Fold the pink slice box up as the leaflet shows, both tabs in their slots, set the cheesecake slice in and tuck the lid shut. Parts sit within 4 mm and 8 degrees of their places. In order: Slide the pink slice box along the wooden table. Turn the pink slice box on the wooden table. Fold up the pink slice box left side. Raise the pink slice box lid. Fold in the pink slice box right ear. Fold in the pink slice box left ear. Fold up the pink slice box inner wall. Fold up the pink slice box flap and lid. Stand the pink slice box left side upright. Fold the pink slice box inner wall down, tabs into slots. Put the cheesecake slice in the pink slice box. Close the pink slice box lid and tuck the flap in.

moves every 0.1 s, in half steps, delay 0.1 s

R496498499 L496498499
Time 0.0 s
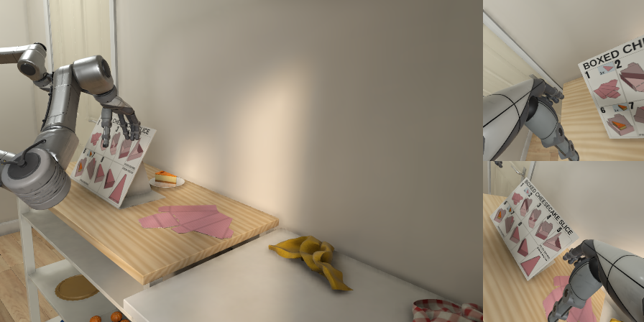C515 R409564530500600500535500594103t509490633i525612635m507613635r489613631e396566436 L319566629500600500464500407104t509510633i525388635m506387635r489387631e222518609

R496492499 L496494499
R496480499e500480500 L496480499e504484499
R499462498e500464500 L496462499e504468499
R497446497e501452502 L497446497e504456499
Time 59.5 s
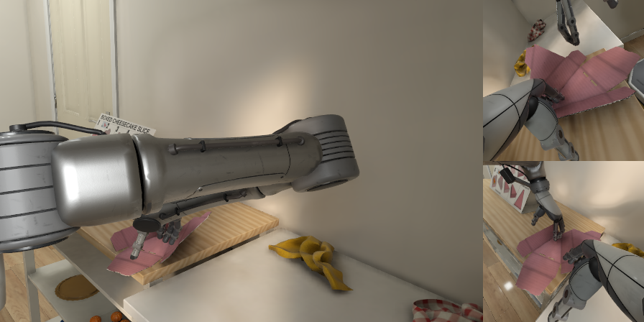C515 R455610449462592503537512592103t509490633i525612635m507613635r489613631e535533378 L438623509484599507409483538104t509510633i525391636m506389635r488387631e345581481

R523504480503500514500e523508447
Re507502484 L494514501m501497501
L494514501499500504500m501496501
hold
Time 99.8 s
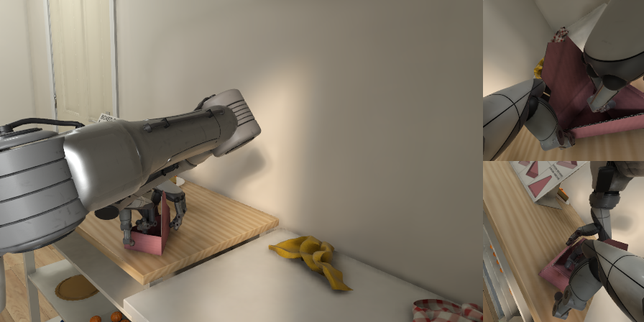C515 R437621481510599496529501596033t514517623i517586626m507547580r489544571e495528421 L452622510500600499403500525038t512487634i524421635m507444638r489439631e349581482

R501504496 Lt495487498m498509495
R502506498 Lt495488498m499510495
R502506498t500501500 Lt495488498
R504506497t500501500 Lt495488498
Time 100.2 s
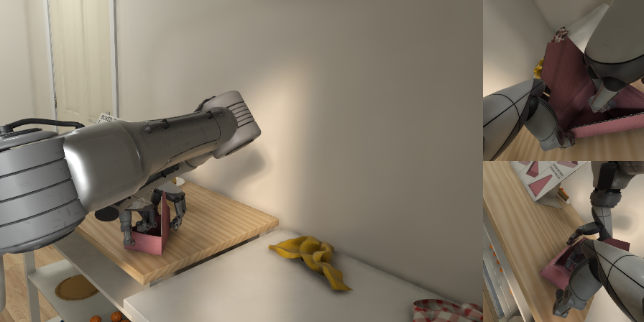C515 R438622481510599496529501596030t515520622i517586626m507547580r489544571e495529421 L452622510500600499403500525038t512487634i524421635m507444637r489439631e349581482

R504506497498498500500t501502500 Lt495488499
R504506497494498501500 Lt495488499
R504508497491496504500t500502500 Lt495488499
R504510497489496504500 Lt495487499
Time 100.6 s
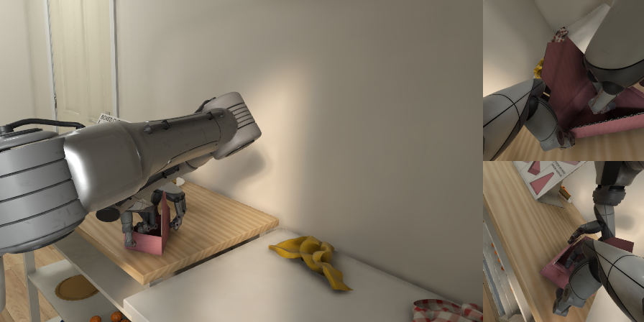C515 R438623481509599493527504596028t515522622i517586626m507547578r489544571e495529421 L452622510500600499403500525038t512487634i524421635m507444637r489439631e349581482

R506512499489496504500t500501500 Lt495488499
R506512497490498502500 Lt495488499
Lt495488498
R503510495t499501500i500493499m500501504 Lt495488498
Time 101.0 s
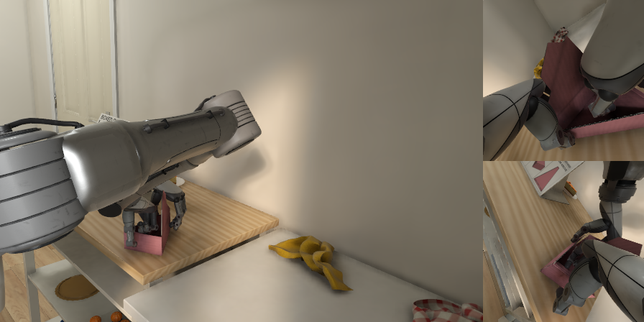C515 R438624481508599487525510596027t515523622i517586626m507546575r489544571e495528421 L452622510500600499403500525038t512487634i524421635m507444638r489439631e349581482

R503510495498500502500m500501503r500500498 Lt495488498
Rm500501502 Lt495488499
Rt500502499i501496497r500500498 Lt495488499
Rt500502499 Lt495488499
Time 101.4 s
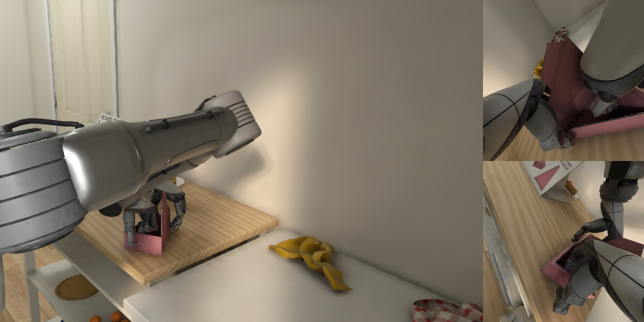C515 R438624481508599487525511596022t515524622i517580624m507547574r489544569e495529421 L452622510500600499403500525038t512487634i524421635m507444637r489439631e349581482

Rt500505499i501494497m499500503r500500499 Lt495487499
Rt500504500 Lt495487498
Rt500503500i500496500r500500499 Lt495487498
Rt500503500i501496500m500500503 Lt495488498
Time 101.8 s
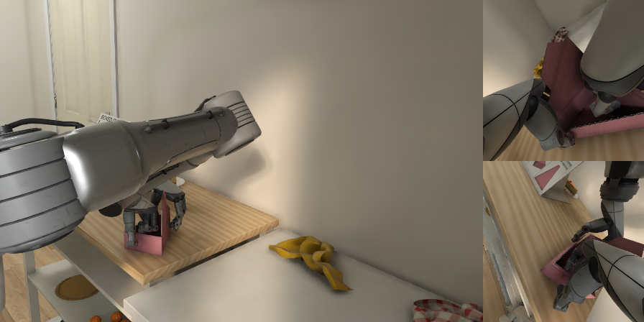C515 R438624481508599487525511596016t516528621i517576622m506547573r489544568e495529421 L452622510500600499403500525038t513487634i524421635m507444638r489439631e349581482

Rt500503500 Lt495488499m499509496
Rt500503500i501496500 Lt495488499
Rt500503500i500496500 Lt495488499m499510496
R503504493t500503500i500495499 Lt495488498m499510495
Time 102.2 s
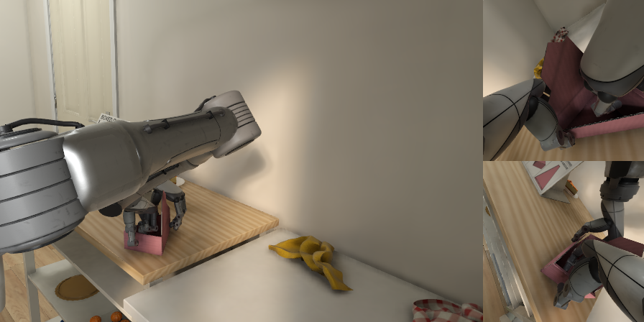C515 R438624481508599487525511596011t517532621i518573623m507547573r489544568e495529421 L452622510500600499403500525038t512487634i524421635m507444638r489439631e349581482

Rt500503500i500495499 Lt495488498
Rt500503500i501495499 Lt495487498
Rt500503500 Lt495487499
Ri501496500 Lt495487499
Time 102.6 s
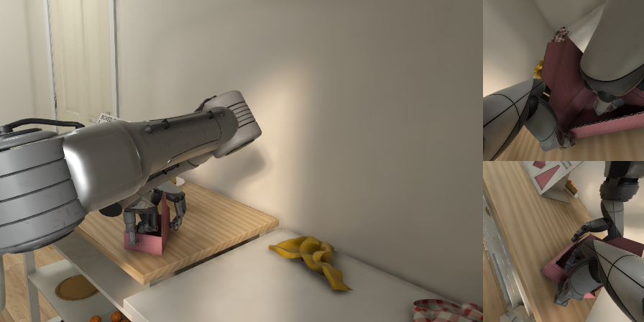C515 R438624481508599486525511596007t517535621i518570623m507547573r489544568e495529421 L452622509500600499403500525038t512487634i524421635m507444637r489439631e349581482

Rt500502500i501496500 Lt495487499
Rt500502499i500496499 Lt495487499
Rt500503500i500496499 Lt495487498
Ri500496499 Lt495487498
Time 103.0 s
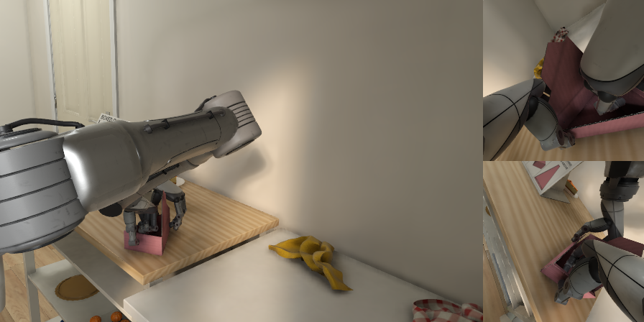C515 R438624481508599487525511596003t518538621i518568623m507547574r489544568e495529421 L452622509500600499403500525038t512487634i524421635m507444638r489439631e349581482

Rt500502500 Lt495487498
Rt500503499i501494498 Lt495488499
Rt500504499i501493498m500500502 Lt495488499
R501506496504500499500t500505499r500500499 Lt495488499
R503504493513500496500t500506498i501492497m500500501e502512500 Lt495487498
R502504491521500494500t500507498i501491497e504516497 Lt495487498
R502504491522500496500t501508497i502491496m500500501r500501499 Lt495487498e506500501
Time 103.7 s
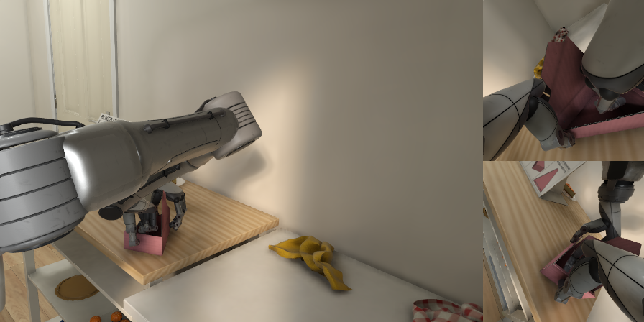C515 R439624481510599495525503597002t518538621i518566623m507547573r489544567e495529421 L452622509500600499403500525038t513487634i524421635m507444638r489439631e349581482

R501504494516500497500t501509497i502491496 Lt495488499
R501506496510502498500t501510497i502490496m500500501r500500499 Lt495488499m499509496
R501506494506502499500t501510497r500500499 Lt495488499
Rt501511496i502489495m500499500 Lt495487499
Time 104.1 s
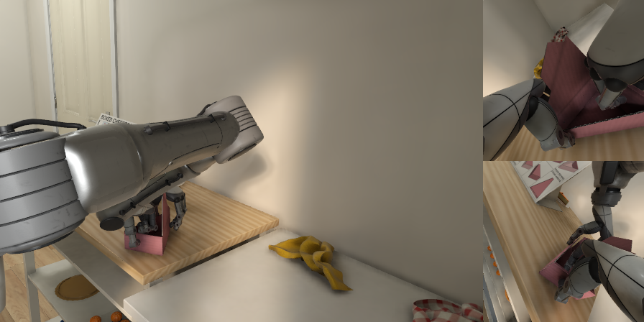C515 R439624481512599503526494596001t518539621i519565623m507548573r489544566e496531420 L452622510500600499403500525038t512487634i524421635m507444638r489439631e349581482

R501506496t501512496i502489495m500499500r500500499 Lt495488498m499510495
Rt501513495i502488494 Lt495488498
Rt501514495i502487494r500500499 Lt495488498
Rt501514495i502486494m500500499 Lt495488498
Rt501515494i502486493r500501499 Lt495488498
R499506496504498499500t501516494i502485493 Lt495488498
R499504496512498498500t501516494i502484492m500500499r500501499 Lt495488499
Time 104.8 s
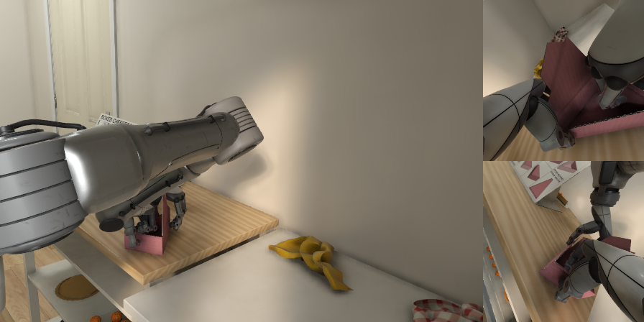C515 R439624481512599504525493596001t518539621i519565623m507548572r489545564e496532420 L452622510500600499403500525038t513487633i524421635m506444638r489439631e349581482

R501504496516500497500t502517494i503483492 Lt495488499
R501504496514502497500t502518493i504483491r500500499 Lt495488499
R502504498509502496500t502519493i504482491m500500499 Lt495487499
R500504498504500497500t502519492i502481489r500500499 Lt495487499
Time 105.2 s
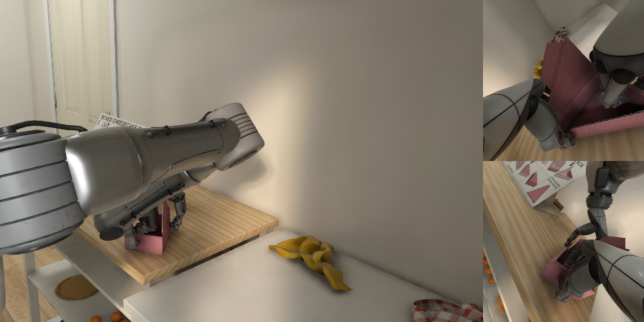C515 R439624481515598513526484595001t518539621i526565624m507548571r489546563e496535420 L452622510500600499403500525038t512487634i524421635m506445637r489439631e349581482

Rt502520491 Lt495487499
Rt503521491i495481488m500500499r500500499 Lt495487499
Rt503521490 Lt495487498
Rt503522490r500501499 Lt495487498
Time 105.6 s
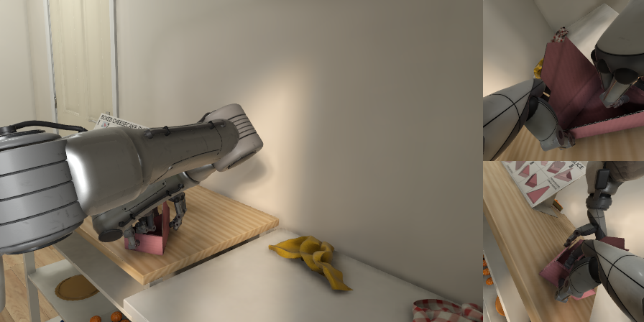C515 R439624481515598513525483595000t518539621i519562622m507548569r489546562e496535420 L452622510500600499403500525038t512487634i524421635m506445637r489439631e349581482

Rt504523490i504482490m500500499 Lt495487498
Rt504524489i504481489 Lt495487499
Lt495487499
Rt504524488r500500499 Lt495487499
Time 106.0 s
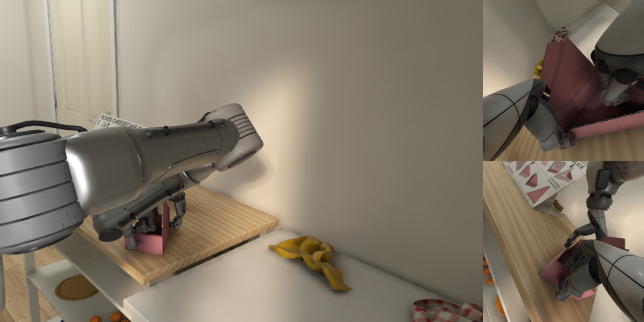C515 R439624481515598513525484595000t518540621i519561622m507549568r489547561e496535420 L452621510500600499403500525038t512487634i524421635m506445637r489439631e349581482

R502504500 Lt495487499
Lt495487499
R502504498508500499500 Lt495487498
R502504498516500497500 Lt495487498
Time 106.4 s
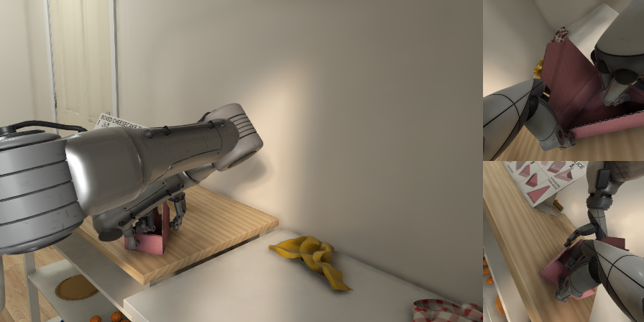C515 R439624481516598515525481595000t518540621i519560622m507549568r489547560e496535420 L452621510500600499403500525038t512487634i524421635m506445637r489439631e349581482

R502502498518500497500t504524488i503484490 Lt495487498
R502504498514500497500 Lt495487499m500508496
Lt495487499
Lt495487499
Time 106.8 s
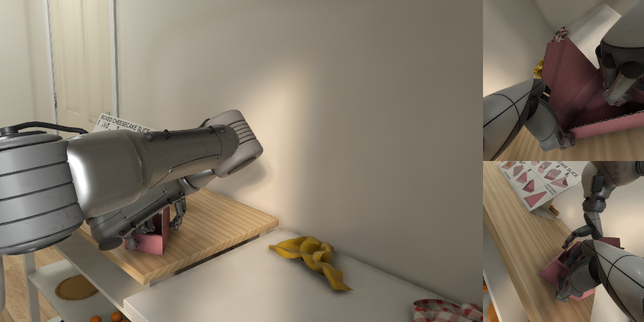C515 R439624481517596522525474593000t518540621i521560622m507550568r489547560e496538420 L452621510500600499403500525038t512487634i524421635m507445637r489439631e349581482

Lt495487498m499507496
R502504500504498499500 Lt495487499
Lt495487498m499508496
Lt495487499m499509496
R502504500502500500500 Lt495487498
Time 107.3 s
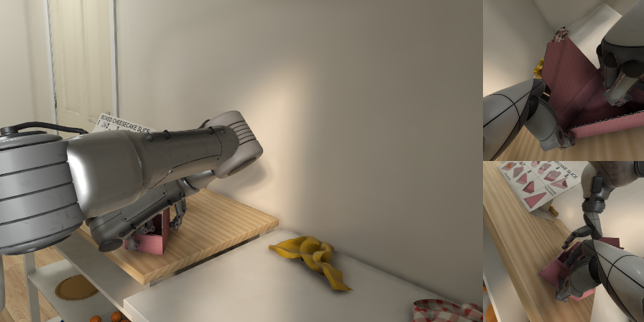C515 R439624481517596522524474593000t518540621i521560622m507550568r489547560e496538420 L452621510500600499403500525038t512487634i524421635m507444637r489439631e349581482

Lt495487499
Lt495487499
Lt495487499
Lt495487499
R502504500500500500500 Lt495487498
R502504500498500500500 Lt495487498
R502504502491500504500e500486500 Lt495487498
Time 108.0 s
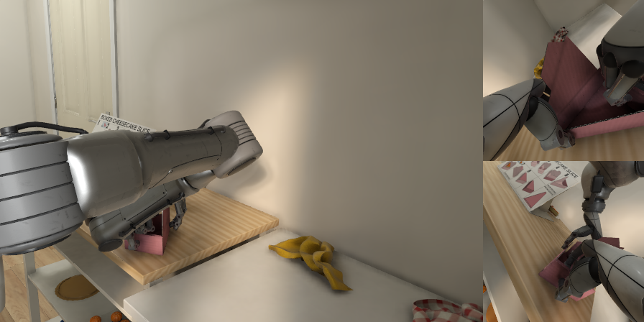C515 R439624481517596521525475593000t518540621i521560622m507550568r489547560e496538420 L452621510500600499403500525038t512487634i524421635m507444637r489439631e349581482

R503504504477498506500t505525488i501484491 Lt495487499
R503506504467498508500 Lt495487499
R505506503465500510500 Lt495487499
R503508504473500509500 Lt495487498
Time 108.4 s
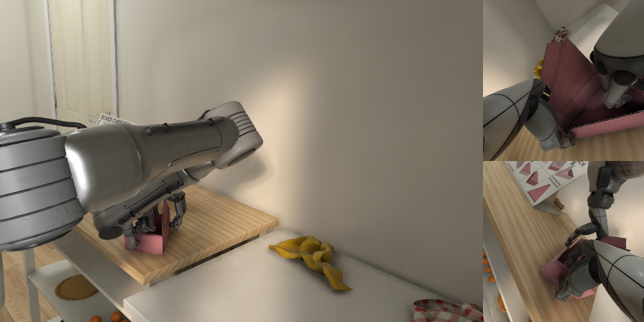C515 R439624481513599504525493596000t518541621i521560622m507549566r489547560e496531420 L452622510500600500403500525038t512487634i524421635m507444638r489439631e349580482

R502508502483500505500 Lt495487498
Rt506525488i502484492 Lt495487498
Rt506525487 Lt495487499
Rt506525487 Lt495487499
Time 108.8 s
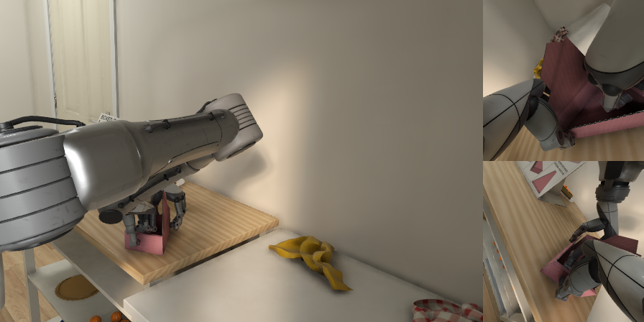C515 R438624481509599494526504597000t518542621i519559622m507548567r489547560e496530421 L452622510500600499403500525038t512487634i524421635m507444638r489439631e349580482

Rt506525487 Lt495487498m499508496
Lt495487498m499509496
Lt495487498
Rt506524487i503485492 Lt495488499
R502508500t503512495i501492497 Lt495488499
R502510500t500499500i500499500m500500501 Lt495488498
R502510500498500500500i500501500m500500501 Lt495487498m499509495
Rm500500501 Lt495487498
